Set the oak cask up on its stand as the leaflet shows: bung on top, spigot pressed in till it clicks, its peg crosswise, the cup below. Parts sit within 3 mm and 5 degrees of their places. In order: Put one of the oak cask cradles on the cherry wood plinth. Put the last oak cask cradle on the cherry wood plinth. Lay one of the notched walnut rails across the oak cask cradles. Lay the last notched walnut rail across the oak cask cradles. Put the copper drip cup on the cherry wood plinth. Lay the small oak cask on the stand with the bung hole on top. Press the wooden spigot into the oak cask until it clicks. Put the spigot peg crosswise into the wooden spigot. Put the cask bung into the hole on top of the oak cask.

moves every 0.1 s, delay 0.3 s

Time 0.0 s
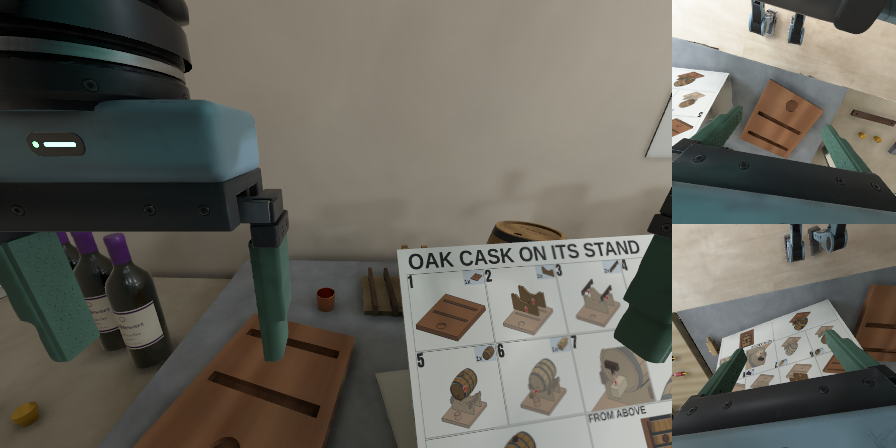C520 R557527278500600500400500499110e613487228 L473527280500600500400500500110e404509279

hold
L498499503502500499500
L496497508504500498500e492499496
L490492519511500495500e480493486
L482485534519500490500e467495479
L475479543525500487500e462505480
L473477547527500487500e463513483
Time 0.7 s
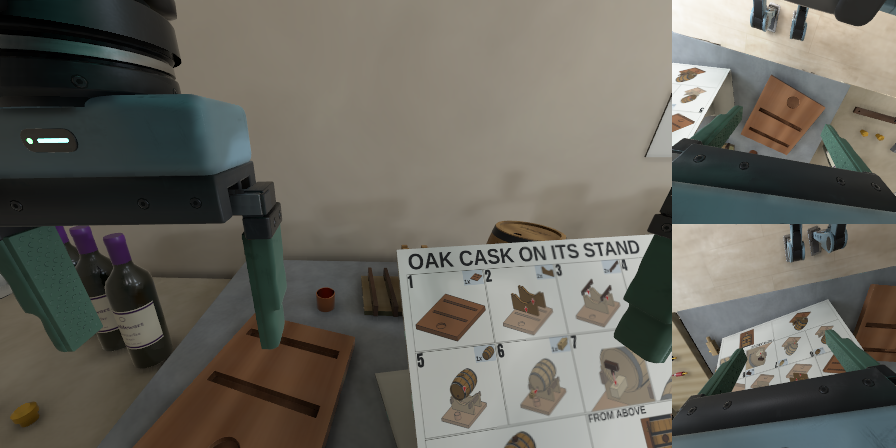C520 R557527278500600500400500499110e613487227 L472526282502600504400502500110e403509278

L474477548528500487500e464518484
L475476548528500487500e466524486
L477477541525500488500e473525490
L482483530519500491500
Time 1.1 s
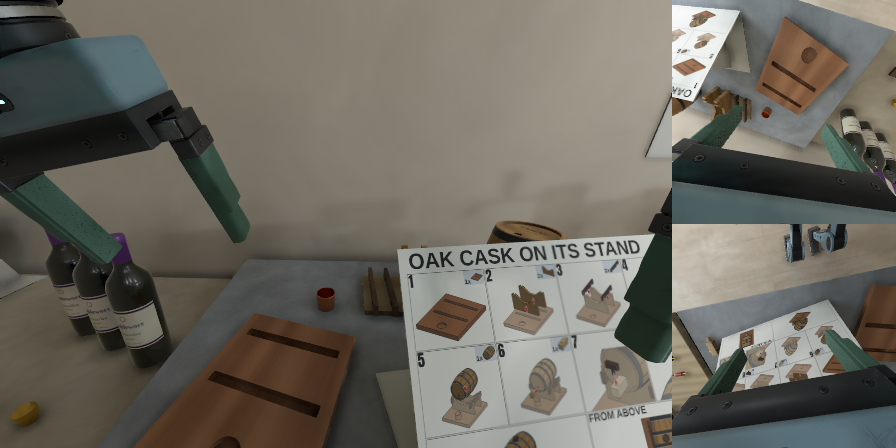C520 R557527278500600500400500499110e613487227 L461517301519590539402520503110e388510270

L489489519512500494500
L496496508505500498500
hold
hold
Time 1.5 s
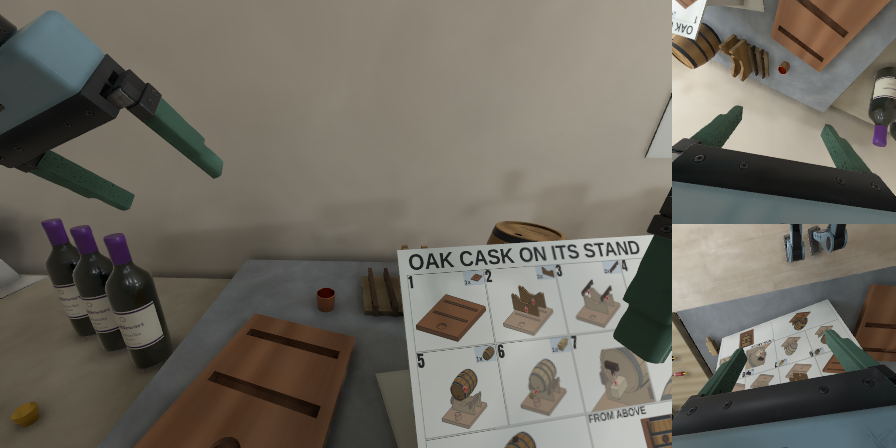C520 R557527279500600500400500499110e613487227 L452509316532569565406532512110e377519265

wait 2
B500499499
B502496492
B505490481
B509483468
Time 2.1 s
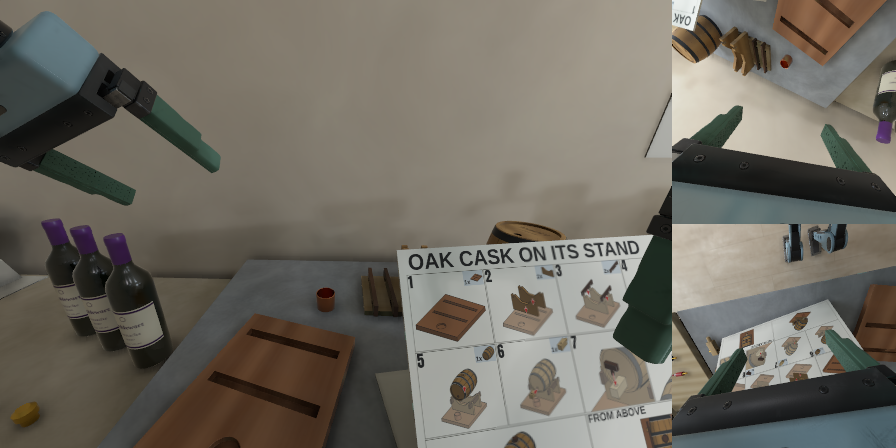C520 R557527279500600500400500499110e613487228 L451508318532567567406533512110e375521264

L503500501 B512476456
B514471447
B515467440
B516466437
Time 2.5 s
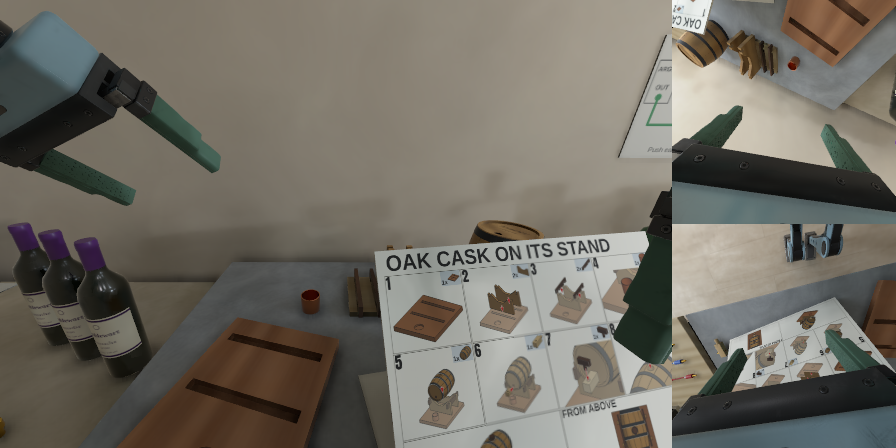C520 R557527278500600500400500499110e614487228 L451508318533567567406533512110e376521265

B516465435
B516466437
B515468441
B513473449
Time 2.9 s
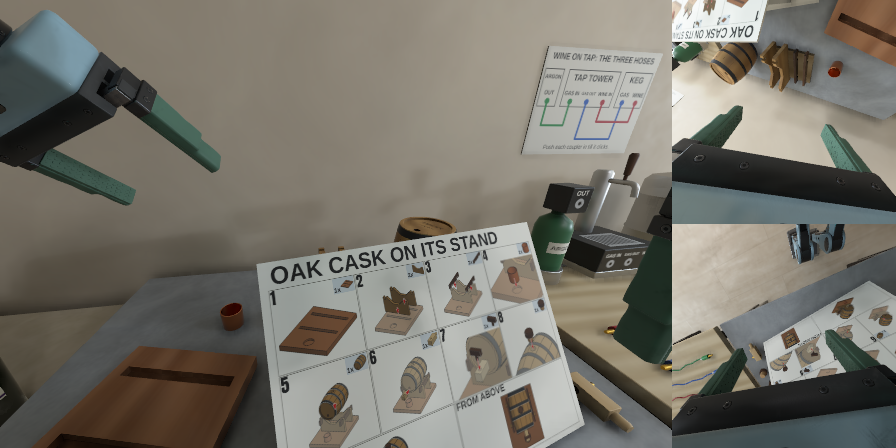C520 R557527279500600500400500499110e613487228 L451508317532567567406533512110e375521264

B511478458
B508484469
B505490482
hold
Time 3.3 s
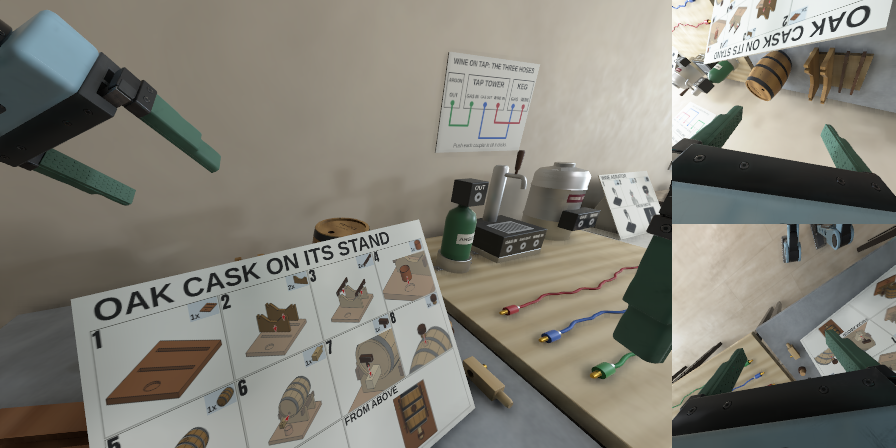C520 R557527279499600500400499499110e613487227 L451508317532567567406533512110e375520264

hold
hold
hold
hold
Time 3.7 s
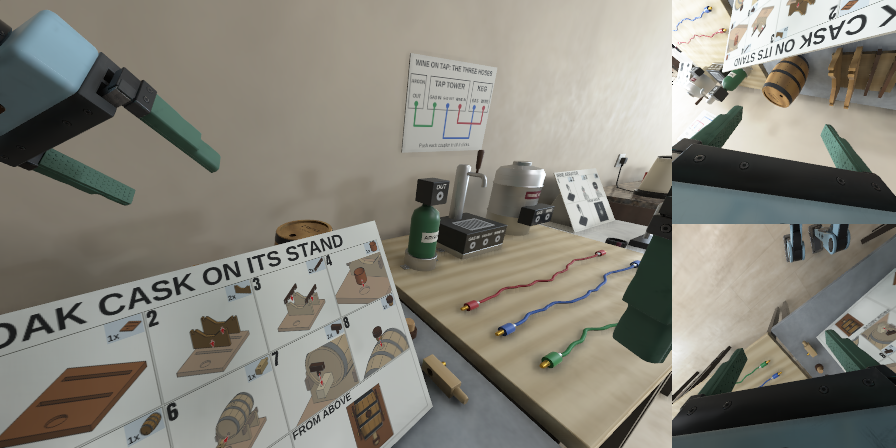C520 R557527279499600500400499499110e613487227 L451508317532567567406533512110e375520264

hold
hold
L498504503499499500500
L495511507496498501460
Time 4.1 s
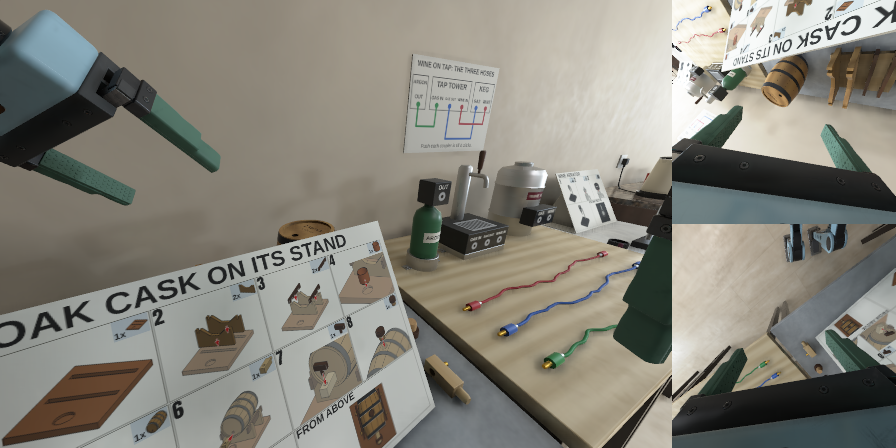C520 R557527278500600500400500499110e613487228 L451508317532567567406533512110e375521264

L489524516492496502460
L483536524488493503460
L480543529486492504460
L480544530486491505460
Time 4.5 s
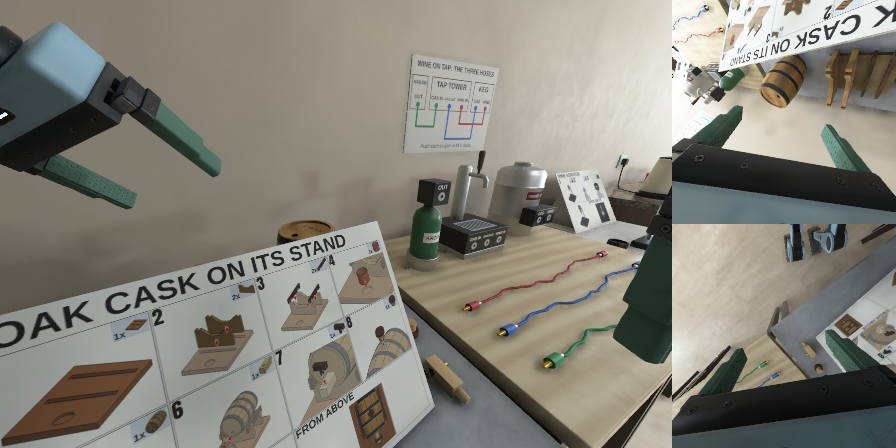C520 R557527279500600500400500499110e613487228 L451510318532568566406533511110e375521265

L480544529486490505500
L479544529486490505500
L479544530487491506500e509509511
L479544530487491506500e512508513
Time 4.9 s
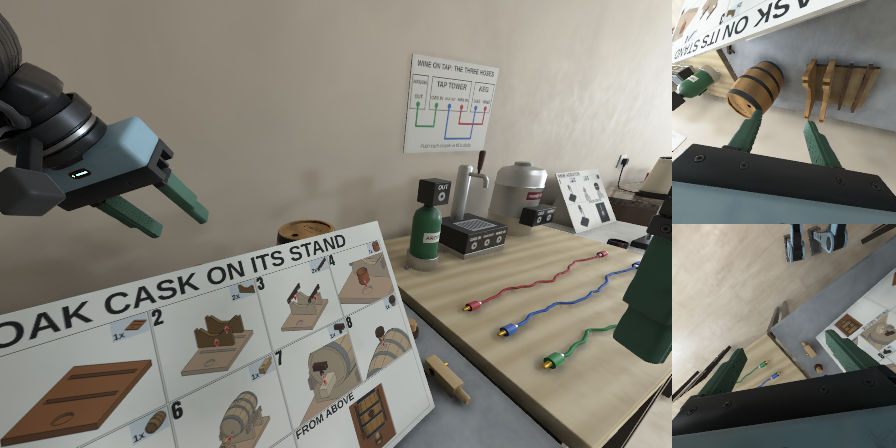C520 R557527279500600500400500499110e613487228 L443528330520582553404528493051e376527268

L479542529488490506500e514508514
L479543529488489507500
L480545528489490507500
L483544525491492506500
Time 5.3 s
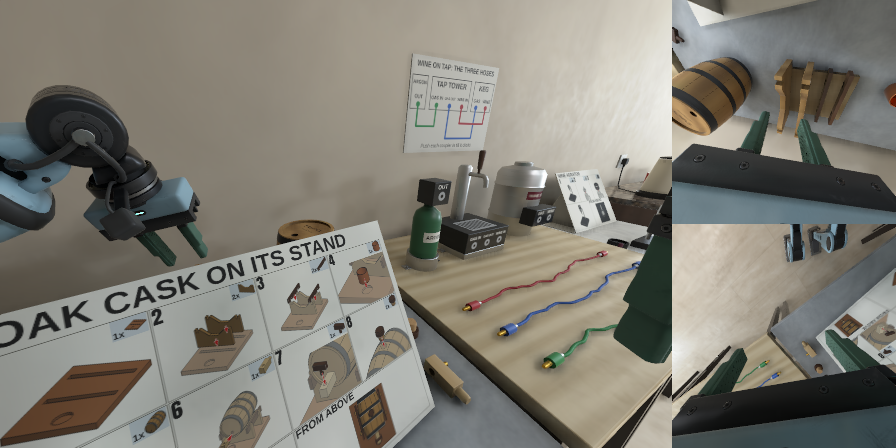C520 R557527278500600500400500499110e613487228 L434547343506593537404516475040e380531273

L488539518494495504500
L494531510498497502500
L498517504
hold
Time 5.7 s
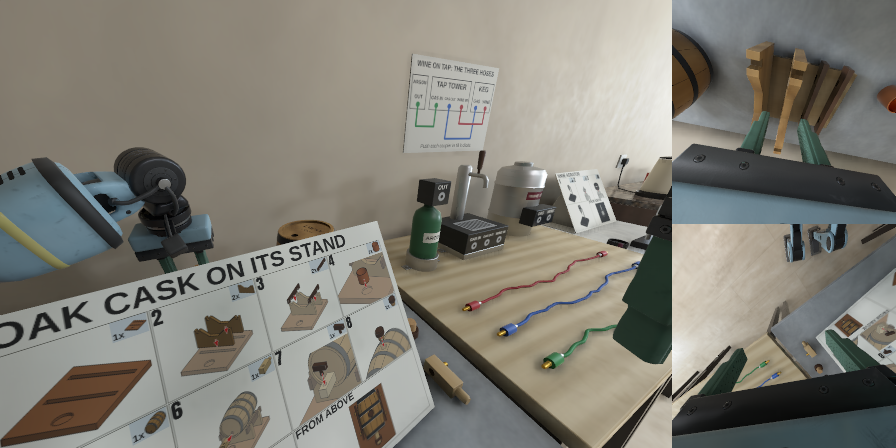C520 R557527279500600500400500499110e613487227 L425567354493598520408502460040e388536280

L500500500
hold
L500501500
L500504500
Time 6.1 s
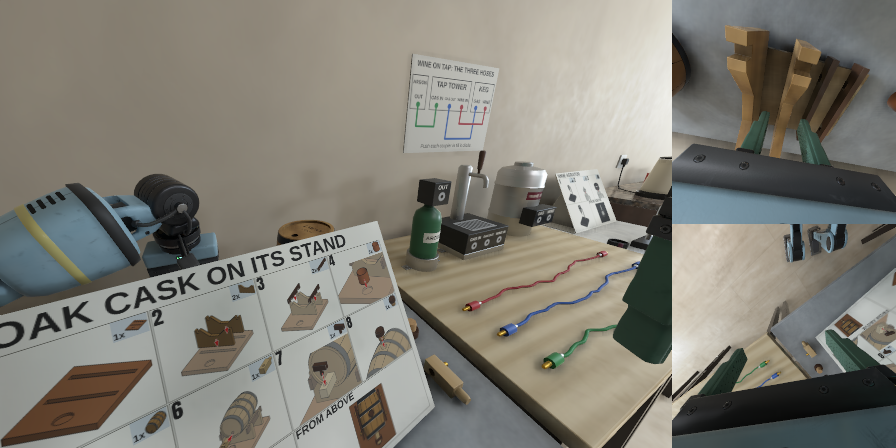C520 R557527279500600500400500499110e613487228 L424575357491598518409499458040e389539282

L500510499
L499519501499501500500
L498525503
L499523504
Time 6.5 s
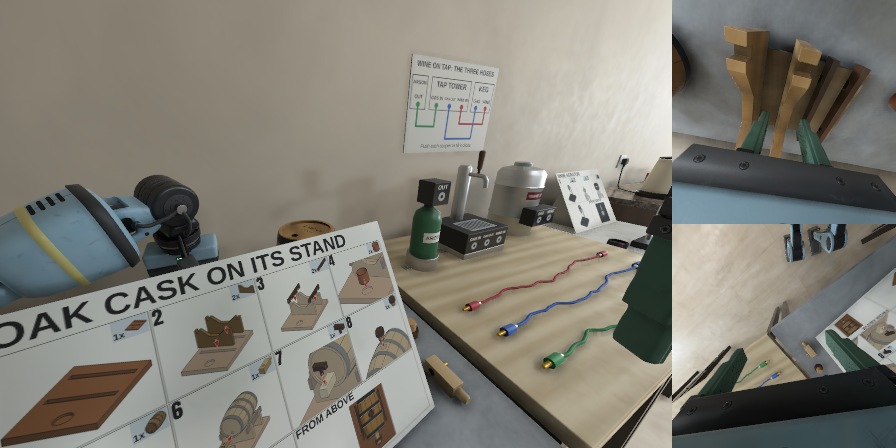C520 R557527279500600500400500499110e613487228 L424576357491598518409499458040e389540281

L499517503500500500460
L499509501
L499504500
hold
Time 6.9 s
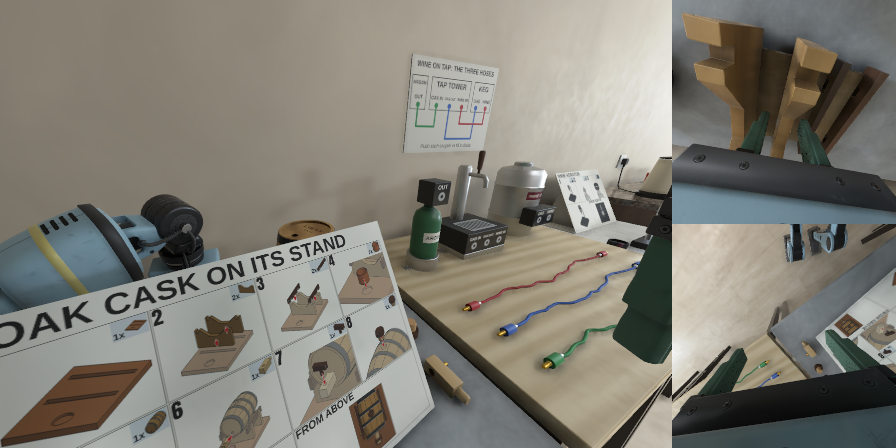C520 R557527279500600500400500499110e613487228 L423585357491598517409499459040e389544281

L500499501
hold
L500497500
L500490499
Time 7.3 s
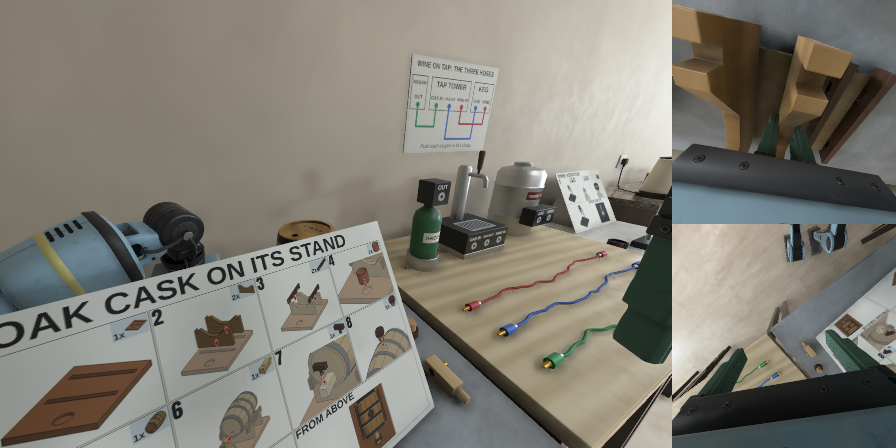C520 R557527279500600500400500499110e613487228 L423588358491598518409499459016e388545281

L500482500
L500475500
L500473500
L501481500
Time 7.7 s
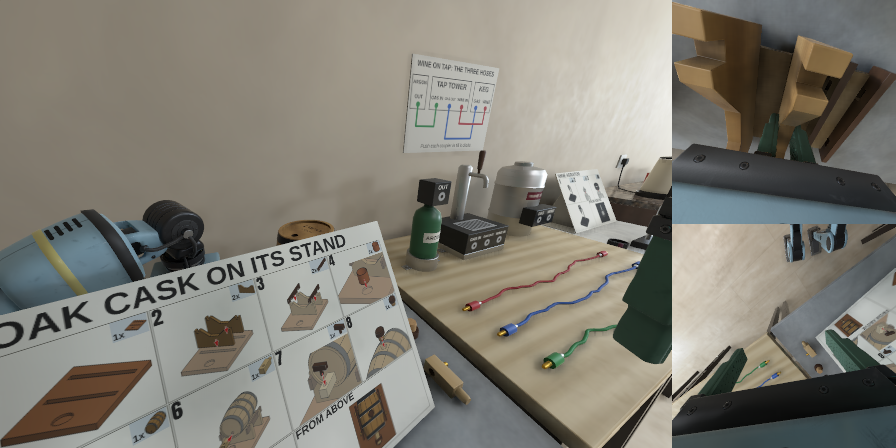C520 R557527279500600500400500499110e613487227 L423586358491598518409499459016e389544281

L501493500
hold
hold
R500498500 L500498500
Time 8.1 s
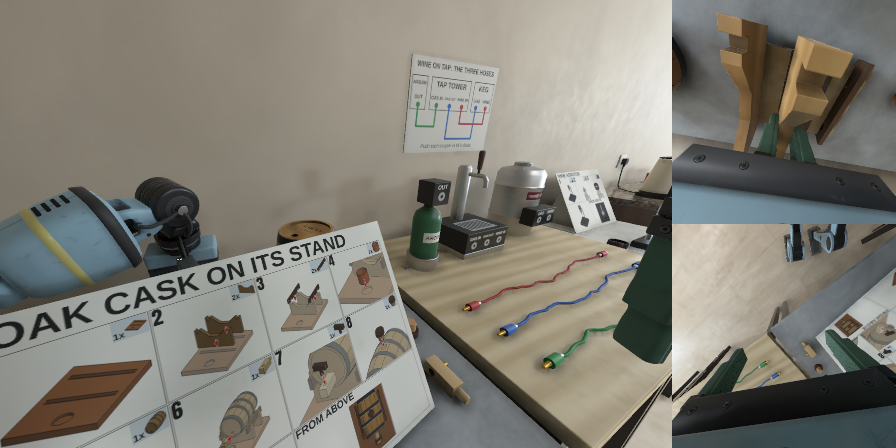C520 R557527279500600500400500499110e613487228 L423576358491598518409499459016e390540282

R500494499e501496501 L500492500501500500500e500493499
R500487499e502490501 L500485500e501486498
R500481499e501484500 L500478499e502481498
R500476499501500500500e500481499 L500475499e503480499
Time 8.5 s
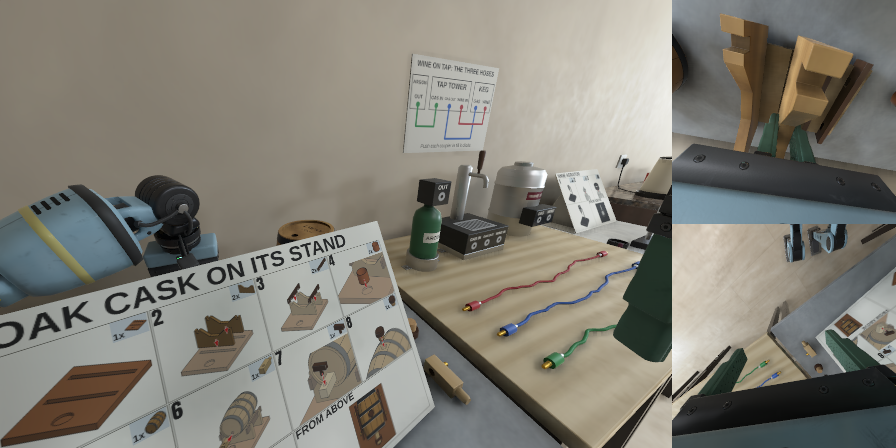C520 R557527279500600500400500499110e613487228 L423576358491598517409499459016e390540282

R500473499e499479499 L500472500e504477499
R501474500e498478499 L500473500e504476499
R501478500e498479499 L500477500e503478498
R500479500e499479499 L500478500501500500500e503479498
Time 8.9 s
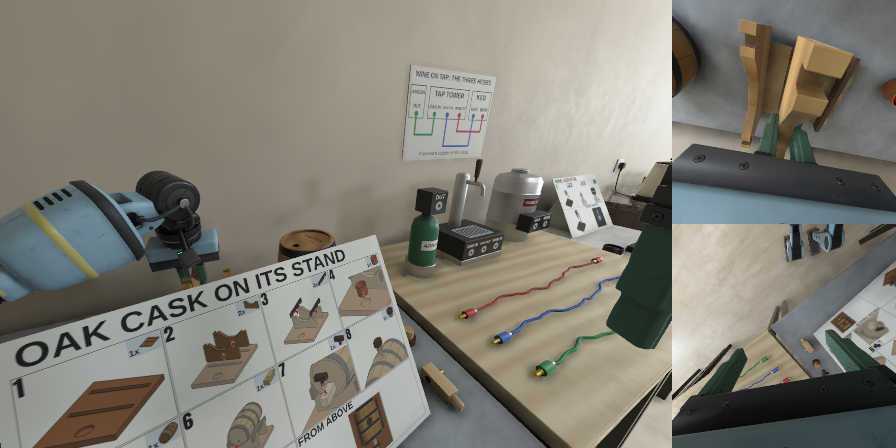C520 R557526280500600501400500499110e613487229 L423574359491598518409499459016e391540283

R500479500e499479499 L500478500e502479498
R500478500e498478498 L500477500e503477498
R500479499e498479498 L500478500e504477498
R500480499e499479498 L500479500e504478498
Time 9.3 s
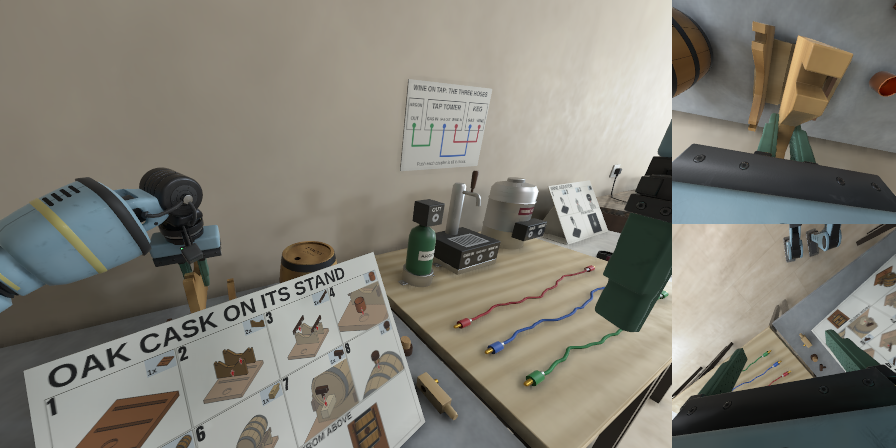C520 R557525283500600501400500499110e613489232 L423573362491598519409500459016e392541285

R500479500e499478497 L500478500e504477497
R500480500e499478497 L500479500e504477497
R500481500e499478497 L500480500e505478497
R500481500e499477498 L500481500e506478497
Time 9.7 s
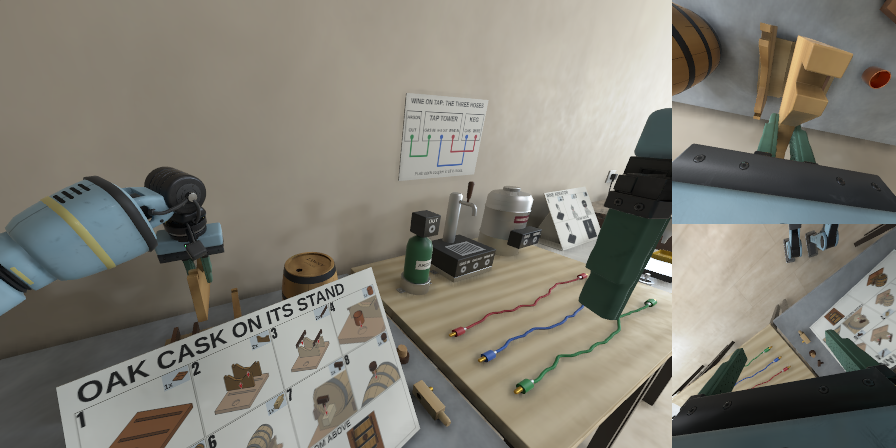C520 R557525286500600501400500499110e612489234 L423573366491598519409500459016e394541288

R500484501e499476498 L500485500e507478496
R500491502e499481500 L500492500e506484497
R500499502499500500500 L500501500499500501500e504494499
L500504500
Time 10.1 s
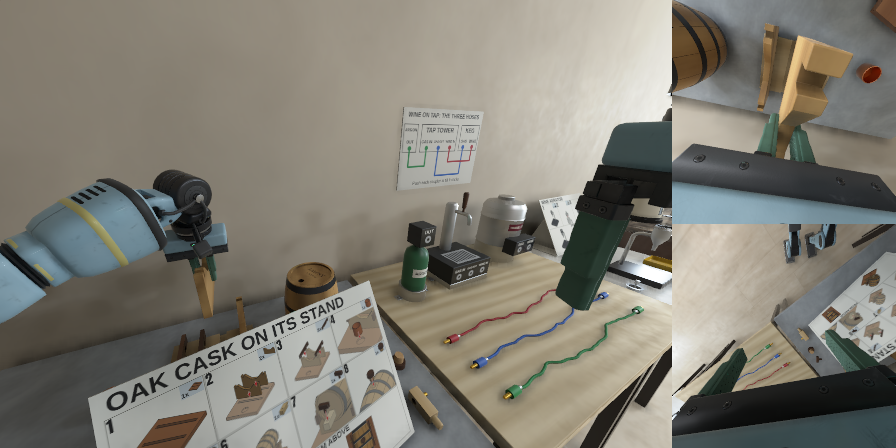C520 R557527290500600501400500499110e612490238 L423576370491598519409500459016e396542291

hold
R500497499
hold
L499499499500499499500
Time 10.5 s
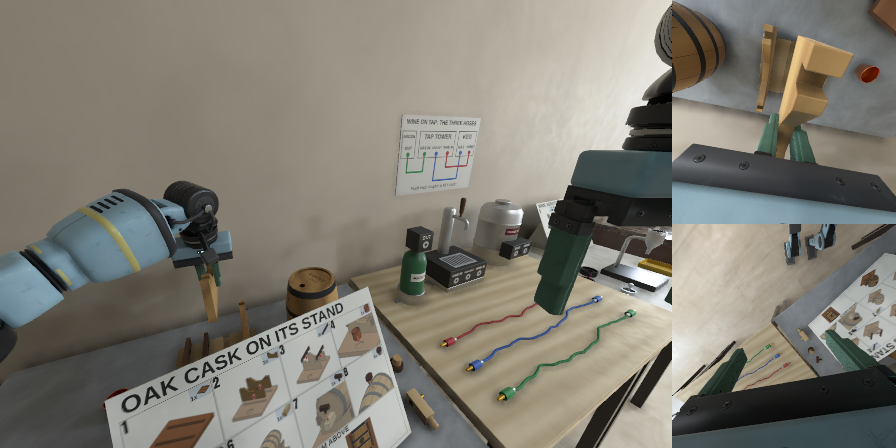C520 R557531294500600500400500499110e611490240 L423581373490598517409498459016e398542293

L497501496500497499500
R500500500 L494505489500494499500
L487511475499488499500
L479518463498481498500
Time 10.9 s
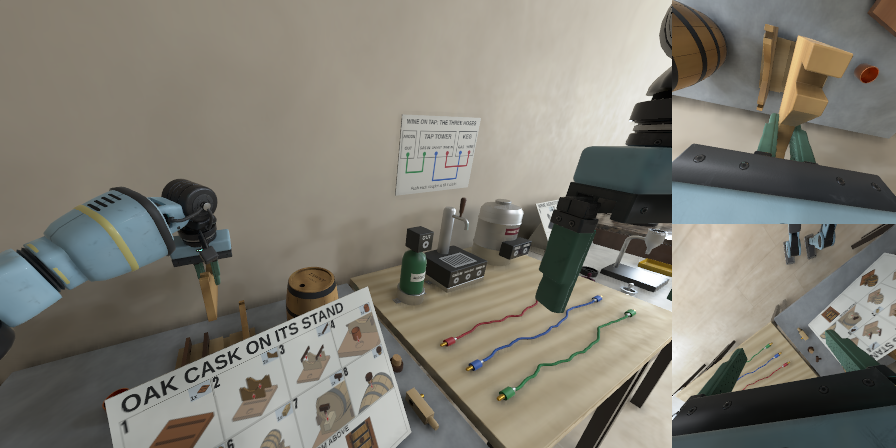C520 R557531294500600500400500499110e611490240 L423580372491598518409499458016e397542293

L474522456497477498500
L473523453497476498500
L473523453498475498500
L474523453498475498500
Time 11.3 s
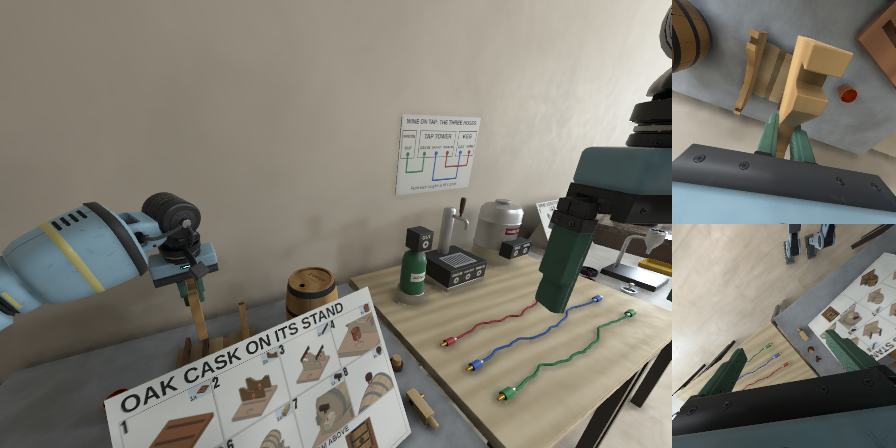C520 R557531294500600500400500499110e611490240 L416586361489598515420500440016e387545287

L474523453498475499500
L474522454498475500500
L473522454499475500500
L473523454499475500500
